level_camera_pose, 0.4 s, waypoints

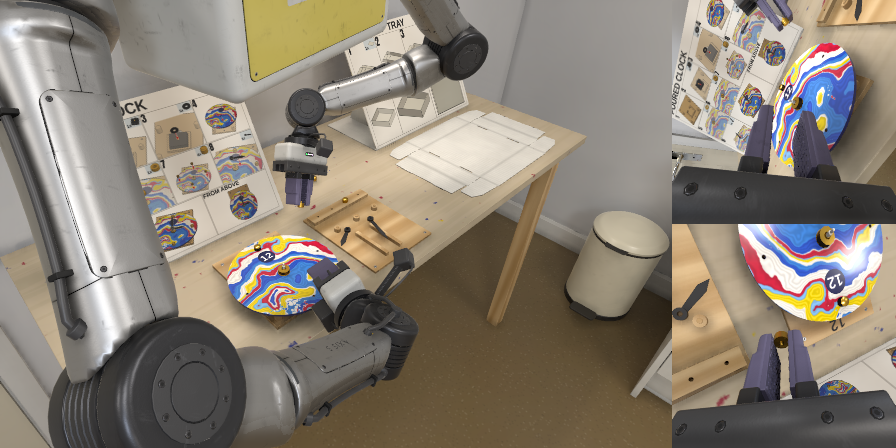R -67 541 746, -7 80 -59, -78 -41 -47, 12. L -10 525 520, -44 22 87, 38 92 -4, 22. Base. Camera 624, 1 63 78, 100 -1 0
R483635437493580441422459453012 L497631380456522587538592496022 B500500500

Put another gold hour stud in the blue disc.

R484624422489536407420442487000 L491611387489542590571567478022
